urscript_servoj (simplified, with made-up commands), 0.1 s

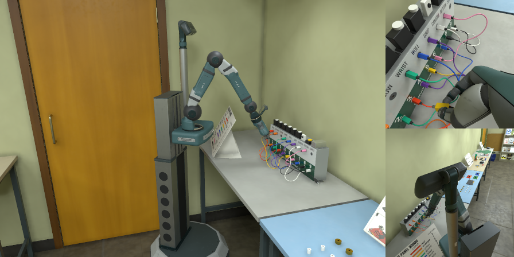R joints -19 18 131 5 91, 490 186 167, 13 68 -72, 49 -67 -55, 1, tips 16 34 123, 17 55 124, 6 46 61. Torso joints 716. Base. Camera 742 -1708 812, -36 89 -30, 93 36 -3
servoj([-0.3371, 0.3197, 2.2891, 0.0960, 1.5941])
rq_move(251)
set_thumb([0.016, 0.034, 0.123])
set_index([0.017, 0.055, 0.124])
set_middle([0.006, 0.046, 0.061])
set_torso([0.716])
set_base([0.000, 0.000, 0.0000])

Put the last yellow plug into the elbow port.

servoj([-0.3933, 0.3936, 2.2977, -0.1091, 1.8855])
rq_move(255)
set_thumb([0.018, 0.056, 0.114])
set_index([0.020, 0.032, 0.113])
set_middle([0.006, 0.045, 0.062])
set_base([0.000, 0.000, -0.0001])
